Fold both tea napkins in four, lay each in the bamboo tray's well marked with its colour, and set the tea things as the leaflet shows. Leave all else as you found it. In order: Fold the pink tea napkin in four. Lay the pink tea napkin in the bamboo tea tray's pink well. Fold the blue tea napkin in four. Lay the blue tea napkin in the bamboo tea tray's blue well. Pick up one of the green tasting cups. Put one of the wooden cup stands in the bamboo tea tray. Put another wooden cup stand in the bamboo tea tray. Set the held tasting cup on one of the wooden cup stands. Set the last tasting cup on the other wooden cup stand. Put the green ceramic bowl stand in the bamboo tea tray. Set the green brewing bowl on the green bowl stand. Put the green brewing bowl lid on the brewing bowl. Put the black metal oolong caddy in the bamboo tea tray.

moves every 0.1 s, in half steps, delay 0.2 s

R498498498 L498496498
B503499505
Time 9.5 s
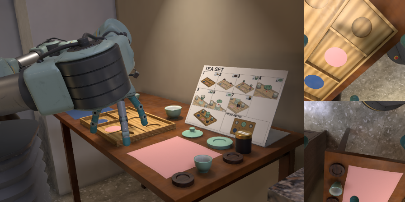C514 R475563422500600500476500597142t500418647i571541647m429541647e475515353 L459572540500600500524500403142t500582647i571459647m429459647e389514551

B512497518
B523495536
B533494552
B541493563
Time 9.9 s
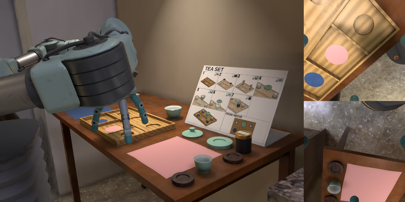C514 R476562426500600500473500596142t500418647i571541647m429541647e478515355 L457571543500600500527500404142t500582647i571459647m429459647e389514552

L502500500 B545492569
B544492569
B540493563
B532494551
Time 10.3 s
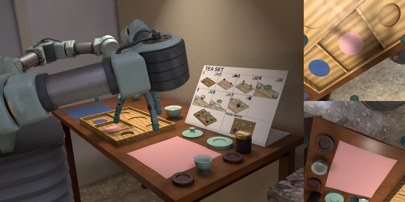C514 R490564448499600500456500590142t500418647i571541647m429541647e501516377 L451573560500600500544500410142t500582647i571459647m429459647e381514555

B522495535
B510498516
hold
hold
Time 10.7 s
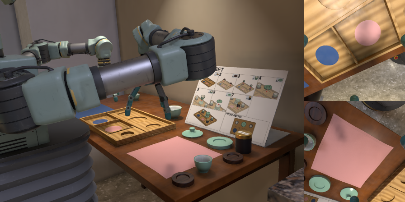C514 R496563466500600499445500583142t500418647i571541647m429541647e519515399 L442573571500600499556500417142t500582647i571459647m429459647e372514558

hold
hold
hold
hold
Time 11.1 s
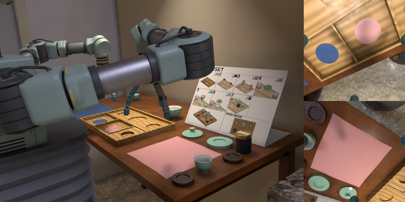C514 R495563465500600500445500583142t500418647i571541647m429541647e519515400 L441572571500600500556500417142t500582647i571459647m429459647e372514558

hold
hold
hold
hold
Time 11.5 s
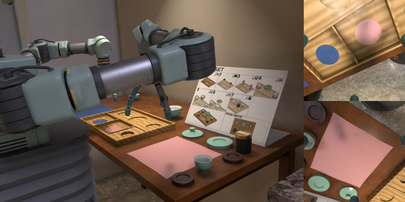C514 R496563465500600500445500583142t500418647i571541647m429541647e519515400 L442572571500600500555500417142t500582647i571459647m429459647e372514558

hold
R510498499500498500500t500503500i497499500m503499500 L507498490500492500500t500497500i497502500m503502500
R520498499500494500500t500512500i490494500m510494500 L515498483500484500500t500488500i490506500m510506500
R534500502500490500500i490494500m510494500 L526498473500472500500t500488500i490506500m510506500
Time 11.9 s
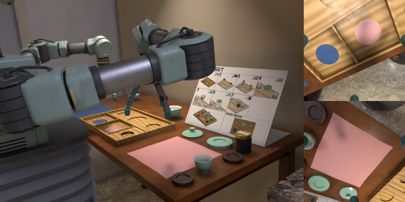C514 R496563465500600500445500583142t500418647i571541647m429541647e519515400 L442572571500600500556500417142t500582647i571459647m429459647e372514558

R542502503500486500500t500510499i491495499m509495499 L536498466500464500500t500490500i490505500m510505500
R548504505500484500500t500507499i491495499m509495499 L540498462500458500500t500493500i490505500m510505500
R550504505502484500500t500506500i490495500m510494500 L542498460500458500500t500495500i490506500m510506500
R548506505502482500500t500505500i490494500m510494500 L542498462500458500500t500495500i491506500m509506500
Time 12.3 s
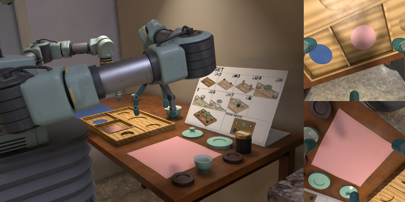C514 R501564466500600499440500580120t500431646i559534647m441534647e519515399 L446572567500600500568500427121t500569647i559466647m441466647e375514558

R548506505500484498500t500506500i489494500m511494500 L542498462502458500500t500494500i491506500m509506500
R546508505500484498500t500507500i490494500m510494500 L542500462502456500500t500493500i490506500m510506500
R546510505500484498500t500508500i490494500m510494500 L544502463500456500500t500492500i490506500m510506500
R544512505500484500500t500509500i490494500m510494500 L546502463500456498500t500491500i490506500m510506500
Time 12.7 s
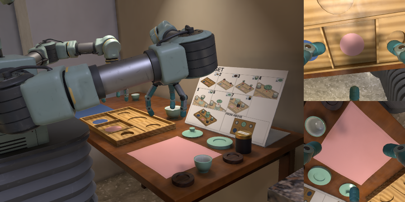C514 R510565467500600500432500574096t500439646i547527646m453527646e519514398 L454573561500600500584500446098t500561647i548473647m452473647e382515557

R542514505500484500500t500509500i490494500m510494500 L546504463500458500500t500491500i490506500m510506500
R540516504500484500500t500509500i490494500m510494500 L546504463500458500500t500492500i489506500m511506500
R540516504502482498500t500511500i490494500m510494500 L544504463500458500500t500492500i489506500m511506500
R538516502502482498500t500512500i496497500m504498500 L544506463500456498500t500488500i495503500m505503500
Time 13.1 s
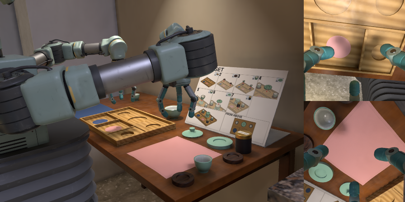C514 R517567469500600499426500567072t500450646i535520647m465520647e519514399 L462574556500600500595500469073t500551647i536480647m464480647e390516556

R538518504500484498500t500512500i496497500m504498500 L544504463500456498500t500488500i495503500m505503500
R536518504500484500500t500512500i497498500m503499500 L544506463500458500500t500487500
R534520504500484500500t500506499i489494497m511494497 L544506463500458500500t500496499i494503498m506503498
R534520504500484500500t500502500i498499500m502499500 L546508463500458500500t500488496i483509493m517509493
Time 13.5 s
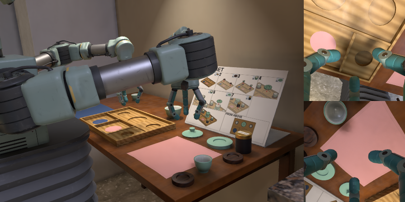C514 R524571470500600500419500559051t500464647i528516647m472516647e519516399 L469575550500600500600500494051t500537647i528484647m472484647e398518555

R532522504500484500500t500506499i493496498m507496498 L546508463500456500500t500496499i497502499m503502499
R530520506500484500500t500502500i504502501m496502501 L546508463500456500500t500490498i492505497m508505497
R528520506502484500500 L546508463502456500500t500502502i509495504m491495504
R526520506502484498500 L546512463502458500500
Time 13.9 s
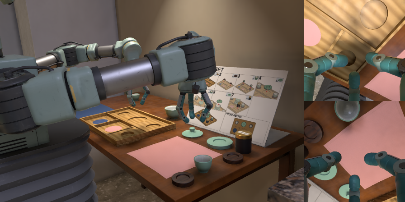C514 R530575471500600499414500551037t500471646i522512645m478513645e519517401 L478577544500600500598500519030t500528645i518490644m482490644e406519552

R526522506500484498500t500499501 L546514463500458500500i508495503m492495503
R526524506500484498500 L548514463500458498500
R524524505500484500500 L548514463500458498500
R522524505500484500500 L548514465500458498500
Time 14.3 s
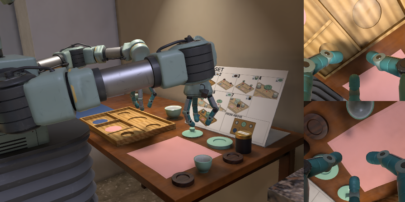C514 R535579473500600500410500543043t500470646i526514646m474515646e519519403 L486579538500600500590500543042t500529647i525486647m475486647e415522548

R520524505500484500500 L550512465500456500500
R518524507500486498500 L548514465500456500500
R516526507500488498500 L548516463500456500500
R516528507500488500500 L548516465502458500500
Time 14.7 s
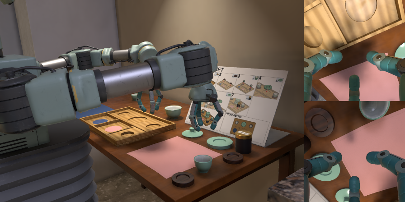C514 R539583474500600499406500534044t500470647i526514646m474515646e518522406 L494582533500600500576500565043t500529647i526485647m474485647e423525543

R516530507500490500500 L548518465502458500500
R514534505502492500500 L548522465500458500500
R514536505502492500500 L550528465500456498500
R512540503500492500500 L550538465500456498500
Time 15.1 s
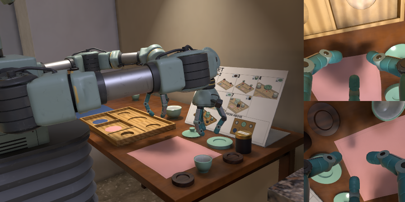C514 R542588475500600499404500528044t500470647i526514646m474515646e518525409 L503585527499600500558500582043t500529647i526485647m474485647e432527536

R512540505500492498500 L550550465502458498500
R508538502500492498500 L546556469500462500500
R506534502 L540552472500466500500
R504526500500494500500 L531540478500474498500
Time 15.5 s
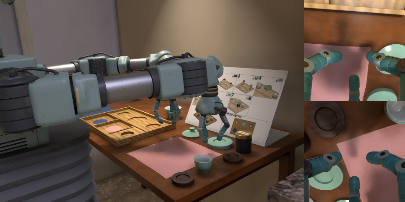C514 R544595476500600500403500523044t500470647i526514646m474515646e517529411 L512592521500600500536500593043t500529647i526485647m474485647e440532528

R502520502 L521530483502480498500
L511516491
L502506496
R496498498
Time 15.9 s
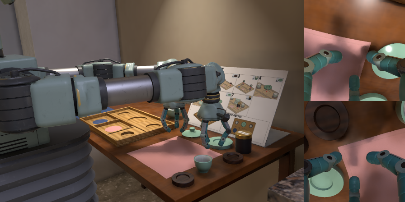C514 R546600477500600500402500520044t500470647i526514646m474515646e516532413 L518600518500600500521500598043t500529647i526485647m474485647e446537520

hold
hold
hold
hold
hold
